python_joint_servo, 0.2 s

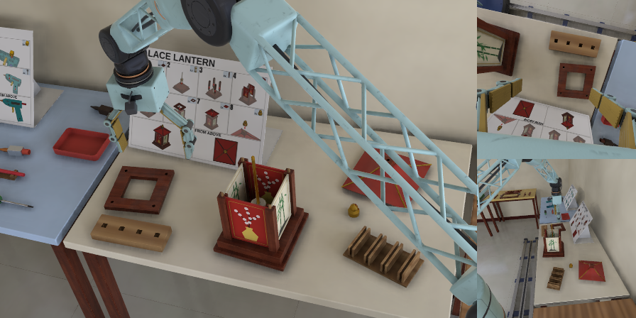R joints 29 62 66 0 54 -124, 893 -474 174, -3 1 -100, 100 9 -3, 171. Torso joints 235. Base. Camera 166 568 1318, 31 -65 -70, -94 -34 -10
arm.servo_j([0.500, 1.087, 1.147, -0.005, 0.937, -2.157])
arm.gripper.move(0.171)
torso.move(0.235)
base.move(0.000, 0.000, 0.000)

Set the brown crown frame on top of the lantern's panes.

arm.servo_j([0.481, 1.177, 1.010, 0.003, 0.958, -2.166])
arm.gripper.move(0.176)
